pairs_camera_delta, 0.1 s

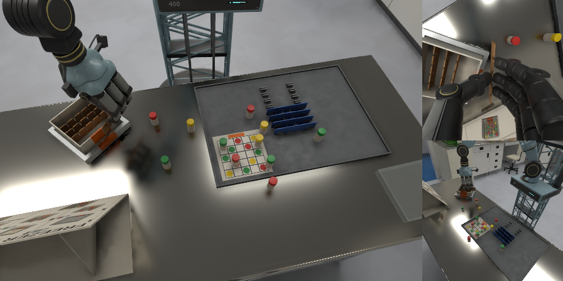R -254 -84 727, 15 50 85, 94 21 -29, 0, tips 0 -12 175, 30 9 178, 0 9 178, -30 9 177. Camera 1583, 0 -51 -86

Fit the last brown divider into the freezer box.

position x=-48 y=+8 z=-4 rotation rx=+0.0 ry=+6.1 rz=+10.3 thumb thumb_x=+0 thumb_y=+8 thumb_z=-4 index index_x=+0 index_y=-5 index_z=-2 middle middle_x=+0 middle_y=-5 middle_z=-2 ring ring_x=+0 ring_y=-5 ring_z=-2
